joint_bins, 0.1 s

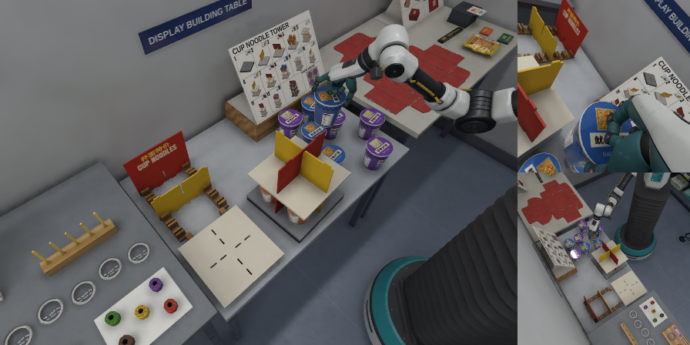R joints 33 24 90 14 -88 15, 567 -409 341, -1 1 -100, 95 -30 -1, 45, tips 17 16 125, 20 35 72, 3 117 123, -10 41 66, -21 39 60. Torso joints 430. Base. Camera 762 355 975, 3 -60 -80, -100 -5 0

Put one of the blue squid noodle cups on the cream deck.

140 123 116 132 128 112 80 128 128 128 128 128 128 128 128 128 128 128 128 128 128 128 128 128 128 128
